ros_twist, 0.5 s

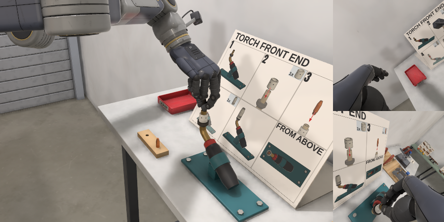R 590 -328 172, 3 -8 -100, 34 -94 8, 0, tips 16 38 124, 24 53 125, 6 55 126, -10 40 62, -21 40 56. L 520 31 359, 0 0 -100, -100 0 0, 96, tips 15 12 123, 21 -106 124, 4 -106 125, -13 -107 122, -28 -104 102. Base. Camera 206 -890 524, 40 78 -48, 89 -45 0

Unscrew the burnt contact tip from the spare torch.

right_twist: {linear: {x: -0.001, y: -0.002, z: 0.001}, angular: {x: -0.01, y: 0.00, z: 0.70}}
right_gripper: {position: 0.000}
right_thumb: {thumb_x: 0.001, thumb_y: 0.006, thumb_z: -0.003}
right_index: {index_x: -0.001, index_y: -0.003, index_z: -0.001}
right_middle: {middle_x: -0.001, middle_y: -0.003, middle_z: -0.001}
right_ring: {ring_x: 0.000, ring_y: 0.002, ring_z: -0.009}
right_little: {little_x: -0.001, little_y: 0.001, little_z: -0.006}
left_twist: {linear: {x: 0.000, y: 0.000, z: 0.000}, angular: {x: 0.00, y: 0.00, z: 0.00}}
left_gripper: {position: 0.096}
left_thumb: {thumb_x: 0.000, thumb_y: 0.000, thumb_z: 0.000}
left_index: {index_x: 0.000, index_y: 0.000, index_z: 0.000}
left_middle: {middle_x: 0.000, middle_y: 0.000, middle_z: 0.000}
left_ring: {ring_x: 0.000, ring_y: 0.000, ring_z: 0.000}
left_little: {little_x: 0.000, little_y: 0.000, little_z: 0.000}
cmd_vel: {linear: {x: 0.000, y: 0.000}, angular: {z: 0.000}}
